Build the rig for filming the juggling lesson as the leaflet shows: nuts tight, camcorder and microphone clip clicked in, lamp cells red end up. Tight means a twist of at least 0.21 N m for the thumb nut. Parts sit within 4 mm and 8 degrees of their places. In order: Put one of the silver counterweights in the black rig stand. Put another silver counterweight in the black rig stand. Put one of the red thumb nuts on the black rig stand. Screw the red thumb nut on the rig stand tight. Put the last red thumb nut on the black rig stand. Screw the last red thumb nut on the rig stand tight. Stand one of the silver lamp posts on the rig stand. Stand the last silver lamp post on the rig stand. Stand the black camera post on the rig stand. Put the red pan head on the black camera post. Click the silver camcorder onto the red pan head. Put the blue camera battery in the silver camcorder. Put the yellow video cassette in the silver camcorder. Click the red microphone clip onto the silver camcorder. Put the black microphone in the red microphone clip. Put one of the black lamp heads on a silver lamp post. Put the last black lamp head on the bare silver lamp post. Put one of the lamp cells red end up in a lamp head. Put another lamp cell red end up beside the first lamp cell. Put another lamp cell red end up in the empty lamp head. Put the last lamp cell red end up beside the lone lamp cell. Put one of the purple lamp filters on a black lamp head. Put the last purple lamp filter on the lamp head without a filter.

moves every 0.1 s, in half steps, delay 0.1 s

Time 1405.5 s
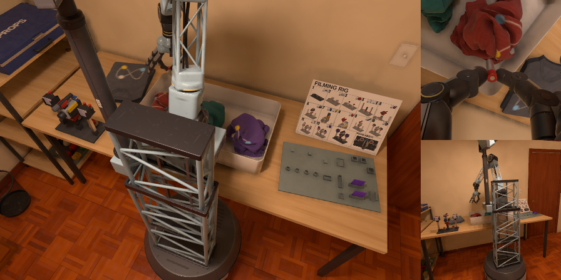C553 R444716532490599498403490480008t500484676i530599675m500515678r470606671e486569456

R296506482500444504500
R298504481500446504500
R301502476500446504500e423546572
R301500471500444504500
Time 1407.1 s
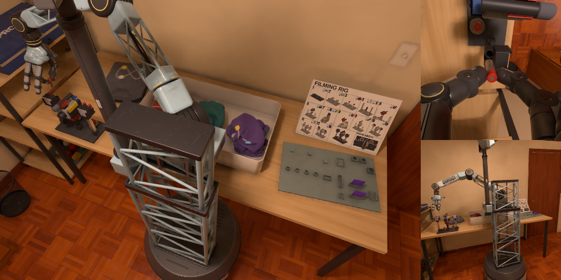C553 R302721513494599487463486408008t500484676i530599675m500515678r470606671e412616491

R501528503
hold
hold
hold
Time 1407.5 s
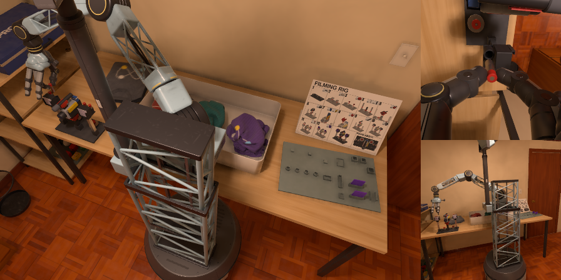C553 R301728513493599488463486408008t500484676i530599675m500515678r470606671e410620492

hold
R503504499
R503508499
R502512496
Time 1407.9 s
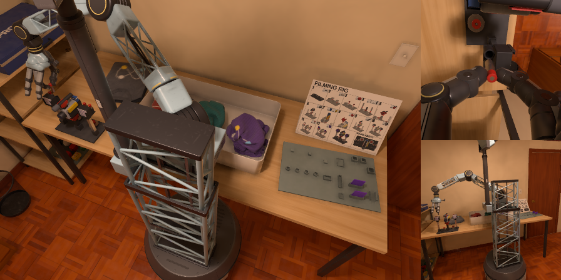C553 R301728513493599488463486408008t500484676i530599675m500515678r470606671e411619492

R502516496
R500518496
R499516497
R498514499
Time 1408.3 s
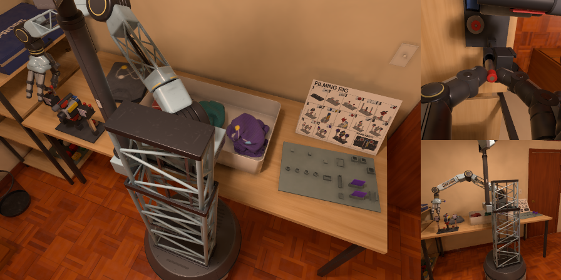C553 R301731512493599488463486408008t500484676i530599675m500515678r470606671e410620493

R500512500
R500510500
R501506498
hold
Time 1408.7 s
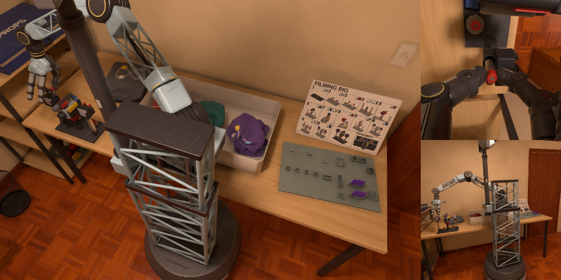C553 R301734512493599488463486408008t500484676i530599675m500515678r470606671e409622493

hold
hold
R503500499
R502500496503500499500
R502500496505500498500
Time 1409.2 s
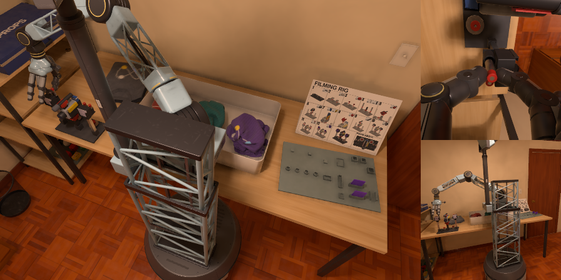C553 R301734512493599488463486408008t500484676i530599675m500515678r470606671e409622493

R501500494506500496500
R502502496506500496500
R501504498
R500506500
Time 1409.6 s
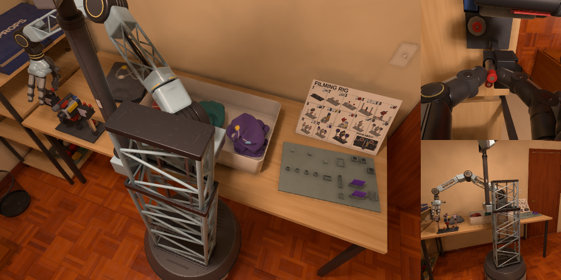C553 R301735511495600492462490408008t500484676i530599675m500515678r470606671e408620491

R500508500
R500508500
R501508498
hold
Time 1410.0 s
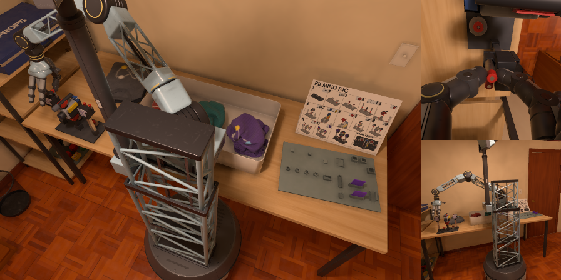C553 R301736511495600492462491408008t500484676i530599675m500515678r470606671e407621491

R500504500
hold
hold
hold
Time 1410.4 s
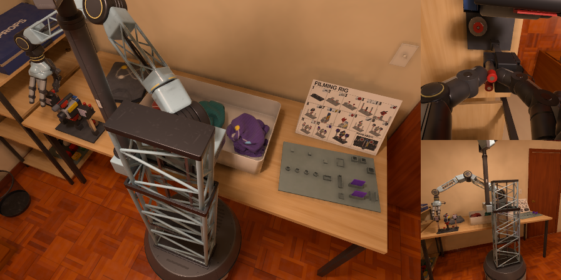C553 R301737511495600492462491408008t500484676i530599675m500515678r470606671e407622491

Rt500506498m500490496r500499500
Rt500502499m500497499r500499500
Rt500499500m500501500r500501500
hold
Rt500499500
Rt500499500m500501500
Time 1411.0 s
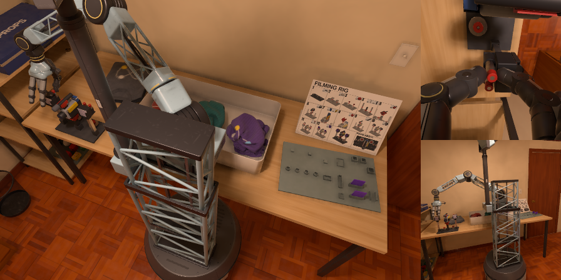C553 R301737511495600492462491408012t500482676i530599675m500517678r470607671e407622491

Rt500497500m500503500
Rt500496500m500504500
Rt500496500i500505497m500503500r500503498
Ri500514491m500501500r500509493
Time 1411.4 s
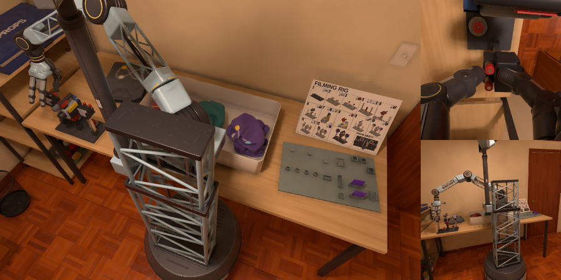C553 R301737511495600492462491408018t500479676i530599675m500520678r470607671e407622491

Ri500519487
Rt500499500i500515489r500510492
Ri500512491r500510492
Ri500507494r500508493
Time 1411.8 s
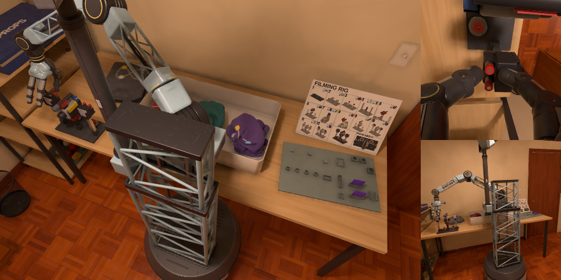C553 R301737511495600492462491408020t500477676i530618662m500521678r470617663e407622491

Ri500504496r500505496
Ri500501499r500503498
Ri500503497
Ri500503497
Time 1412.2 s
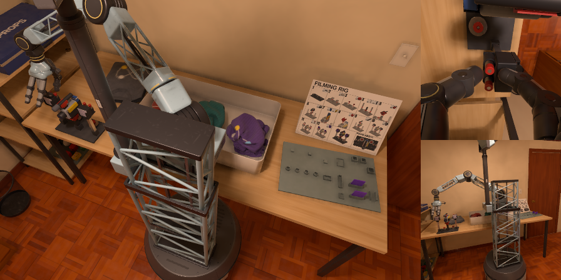C553 R301737511495600492462491408020t500477676i530621661m500521678r470625657e407622491

Ri500505496
R503496499t500499500i500503497m500501500r500501499
R502486501
R502470501i500505496r500502498
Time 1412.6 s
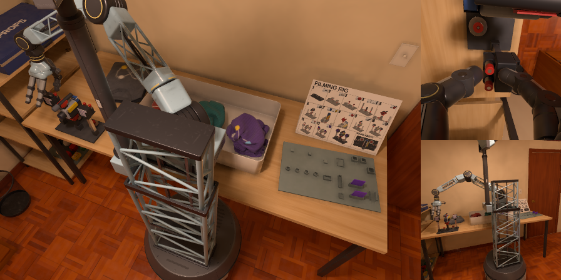C553 R301737511495600492462491408021t500477676i530620661m500521678r470623658e407621491

R503446499i500505496
R512432499
R552436507
R598456518
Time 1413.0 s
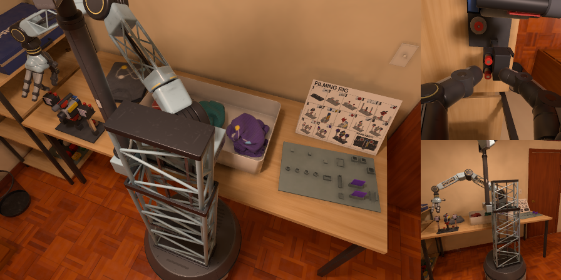C553 R302726511495600492462491408022t500476676i530624658m500522678r470623659e410617489

R638478526
R660492528498502499500
R674502530498508499500
R683504534498514499500
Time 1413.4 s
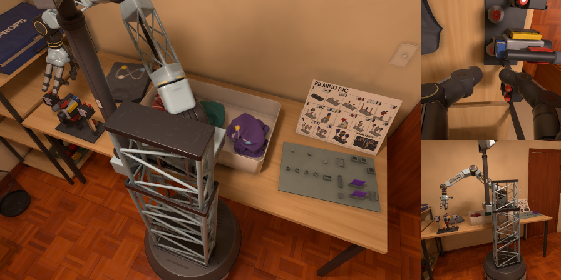C553 R331722516495600493461491408022t500476676i530624657m500522678r470623659e429602490

R691502536498526499500
R697496532498540499500
R701492530498548499500
R700494527497550496500
